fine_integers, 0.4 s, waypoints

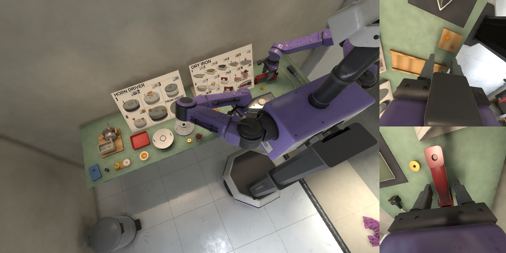R 504 -263 59, -1 0 -100, 99 -11 -1, 54. L 306 94 85, 0 0 -100, -100 -10 0, 40. Base. Camera -103 511 1108, 42 -11 -90, -42 -90 -9
50379,-26291,5894,-23386,-20873,37,5408,30583,9419,8500,23272,-21089,-74,3988,0,0,0

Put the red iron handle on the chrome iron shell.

50379,-26291,4894,-23405,-20883,-11,5408,30538,9413,8570,23274,-21090,-70,3988,-1,1,-11
